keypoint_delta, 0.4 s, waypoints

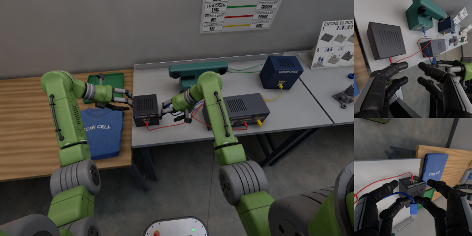R -37 604 439, -57 82 10, -81 -54 -21, 59, tips 18 -38 147, 18 38 147, -18 9 143, -18 -9 144. L -203 559 468, 67 69 27, 74 -66 -14, 20, tips 18 18 146, 18 -18 146, -18 -18 146, -18 18 146. Base. Head -6 55. Camera 1674, 0 82 57, 100 0 0

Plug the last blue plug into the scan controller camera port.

R499499499505503501497499499t500500500i500500500m500485493r500516492 L499500499497502500504496499i500500500m500500500r500500500 B500500500 E500500
